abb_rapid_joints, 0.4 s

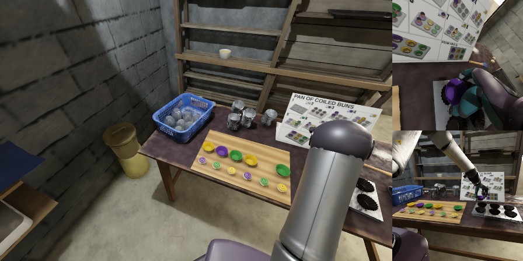R joints 5 51 -23 78 -3 22 35, 665 -249 87, 0 1 -100, 68 -73 -1, 59, tips 15 9 124, 24 84 125, 6 83 125, -10 40 64, -21 40 58. Torso joints 704. Camera 19 183 743, 66 26 -70, 36 -93 0
MoveAbsJ [5.1,50.6,-22.5,77.6,-3.4,21.9,35.2], vmax, fine, tool0;
g_MoveTo 58.9;
Set_thumb [15.1,9.4,124.5];
Set_index [24.0,83.9,125.3];
Set_middle [6.2,82.8,125.1];
Set_ring [-10.0,40.2,64.3];
Set_little [-21.4,39.8,58.0];
Set_torso [704.3];

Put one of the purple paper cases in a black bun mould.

MoveAbsJ [6.7,52.7,-22.7,74.8,-2.8,22.6,35.5], vmax, fine, tool0;
g_MoveTo 56.8;
Set_thumb [15.4,11.2,124.5];
Set_index [23.8,82.9,125.3];
Set_middle [6.2,82.6,125.0];
Set_little [-21.1,39.8,58.1];
